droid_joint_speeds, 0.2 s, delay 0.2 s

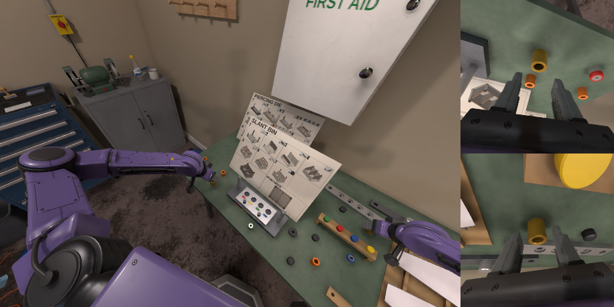R joints 118 68 29 103 -104 -37 60, 540 -411 32, 47 -2 -88, 4 100 0, 48. L joints 102 74 55 122 -108 -56 63, 493 282 72, 46 -10 -88, 21 98 0, 48. Torso joints 783. Base. Head 23 46. Camera 124 31 680, 64 27 -72, 39 -92 0

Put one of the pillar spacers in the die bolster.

[0.00, 0.00, 0.00, 0.00, 0.00, 0.00, 0.01, 0.92, 0.00, 0.00, 0.00, 0.00, 0.00, 0.00, 0.00, 0.49, 0.000, 0.000, 0.000, 0.00, 0.00, 0.00]
